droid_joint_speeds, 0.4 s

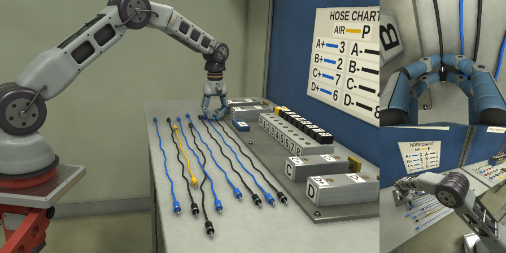R joints 42 49 70 0 61 -152, 822 -470 13, 0 -1 -100, -34 94 -1, 1, tips 18 -10 144, 18 7 143, -18 13 145, -18 -13 145. Torso joints 330. Base. Camera -469 -620 402, 93 18 -32, 19 -98 0

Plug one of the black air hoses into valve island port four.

[0.10, -0.14, -0.02, 0.20, 0.13, 0.13, 1.00, 0.000, 0.003, 0.001, 0.000, -0.003, 0.001, 0.000, -0.004, 0.000, 0.000, 0.008, -0.002, 0.000, 0.000, 0.000, 0.000]
